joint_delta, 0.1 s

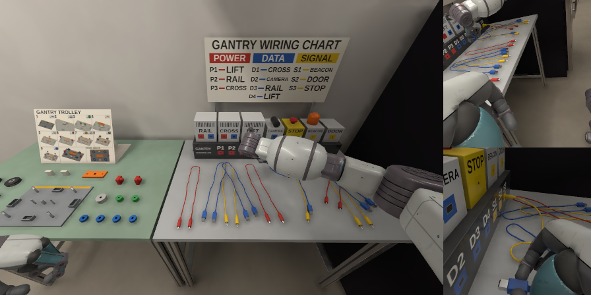R joints 91 36 -83 94 35 -109 159, 806 -247 48, 44 -6 -89, -15 -99 -1, 3, tips 25 41 133, 27 72 136, 9 56 79. L joints 88 115 -86 134 126 -54 -55, 296 413 143, -22 -13 -97, -51 86 0, 11, tips 24 -36 133, 26 -81 135, 8 -54 93. Torso joints 479. Base. Head 0 37. Camera 203 0 606, 80 0 -60, 0 -100 0

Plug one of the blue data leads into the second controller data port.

R504480498456496514491497t502518492i504482490m500500500 L500501499500501500499499t500500500i500500500m500500500 B500500500 E499500
